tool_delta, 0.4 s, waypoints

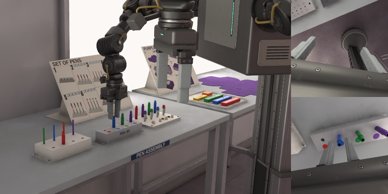R -112 512 1695, 0 100 0, 64 0 77, 26. L 58 194 836, 0 100 0, -29 0 96, 110. Base. Camera 1465, 1 25 97, 100 -3 0

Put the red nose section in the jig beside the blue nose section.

R499440451500500500500 L500500500 B500500500
